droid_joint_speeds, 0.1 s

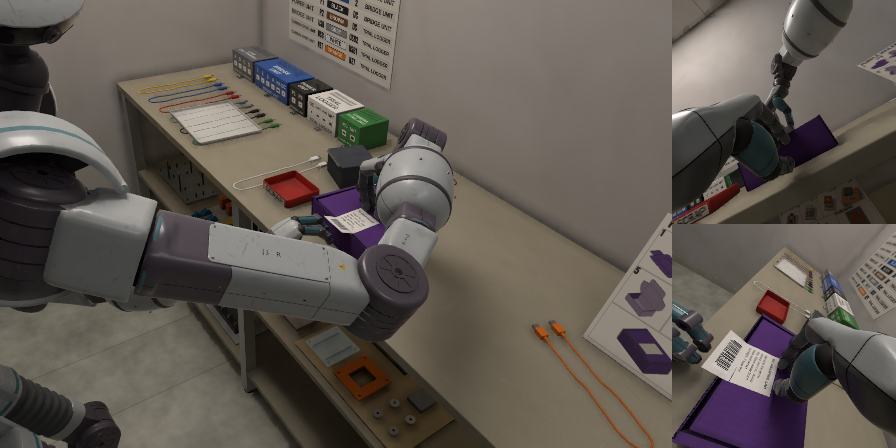R joints 90 28 -66 78 90 -70 -42, 796 -9 944, 0 -2 -100, 11 99 -2, 20, tips 21 37 153, 30 78 154, 6 78 155. L joints 20 14 -39 118 -72 -39 73, 632 -22 897, 87 -5 -49, -49 3 -87, 25, tips 21 -35 153, 30 -80 154, 6 -80 154. Torso joints 479. Base. Camera 11 -875 1697, 50 65 -57, 81 -58 6

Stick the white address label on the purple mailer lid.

[0.02, -0.05, 0.02, -0.15, 0.02, -0.03, -0.10, 0.83, 0.000, 0.000, 0.000, 0.000, 0.000, 0.000, 0.000, 0.000, 0.000, 0.00, 0.00, 0.00, 0.00, 0.00, 0.00, 0.00, 0.79, 0.000, 0.000, 0.000, 0.000, 0.000, 0.000, 0.000, 0.000, 0.000, 0.000, 0.000, 0.000, 0.00]
